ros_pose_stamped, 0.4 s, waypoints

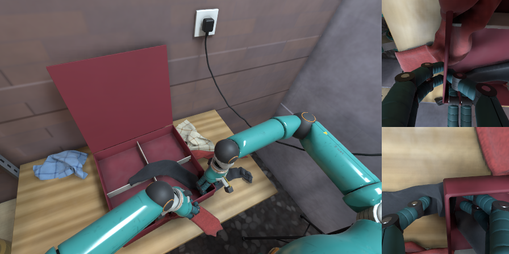R 437 33 763, 0 6 -100, -8 100 6, 45, tips 0 -32 146, 12 30 147, -12 30 147. L 398 133 789, 3 -46 -88, 100 8 0, 0, tips 0 7 144, 12 -8 146, -12 -8 147. Base. Camera 224 278 1447, 56 -34 -75, -43 -90 8
right_pose: {position: {x: 0.4365, y: 0.0328, z: 0.7632}, orientation: {x: -0.041, y: 0.999, z: 0.028, w: 0.001}}
right_gripper: {position: 0.0454}
right_thumb: {thumb_x: 0.0000, thumb_y: -0.0321, thumb_z: 0.1455}
right_index: {index_x: 0.0115, index_y: 0.0305, index_z: 0.1467}
right_middle: {middle_x: -0.0115, middle_y: 0.0304, middle_z: 0.1471}
left_pose: {position: {x: 0.3983, y: 0.1332, z: 0.7887}, orientation: {x: 0.658, y: 0.714, z: -0.164, w: 0.175}}
left_gripper: {position: 0.0000}
left_thumb: {thumb_x: 0.0000, thumb_y: 0.0069, thumb_z: 0.1444}
left_index: {index_x: 0.0115, index_y: -0.0076, index_z: 0.1463}
left_middle: {middle_x: -0.0115, middle_y: -0.0075, middle_z: 0.1466}
base: {forward: 0.0000, left: 0.0000, turn_left: 0.000}

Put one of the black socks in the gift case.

right_pose: {position: {x: 0.4364, y: 0.0330, z: 0.7599}, orientation: {x: -0.041, y: 0.999, z: 0.028, w: 0.001}}
right_gripper: {position: 0.0377}
right_thumb: {thumb_x: 0.0000, thumb_y: -0.0264, thumb_z: 0.1450}
right_index: {index_x: 0.0115, index_y: 0.0263, index_z: 0.1457}
right_middle: {middle_x: -0.0115, middle_y: 0.0253, middle_z: 0.1459}
left_pose: {position: {x: 0.3984, y: 0.1335, z: 0.7893}, orientation: {x: 0.657, y: 0.714, z: -0.163, w: 0.176}}
left_thumb: {thumb_x: 0.0000, thumb_y: -0.0216, thumb_z: 0.1241}
left_index: {index_x: 0.0115, index_y: 0.0182, index_z: 0.1318}
left_middle: {middle_x: -0.0115, middle_y: 0.0195, middle_z: 0.1309}
